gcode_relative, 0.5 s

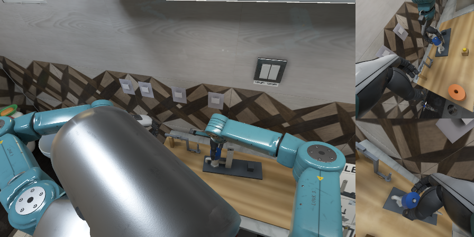R 485 -37 114, -29 3 -96, 95 -13 -29, 52, tips 15 13 125, 24 80 125, 7 80 125. L 408 220 222, 0 0 -100, -83 56 0, 46, tips 15 -16 125, 24 -78 126, 7 -77 125. Base. Camera 7 -111 848, 62 29 -73, 33 -94 -9

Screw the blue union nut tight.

T1 G91 G1 X-1.2 Y2.1 Z-0.5 A-0.1 B0.5 C59.1 S54.0
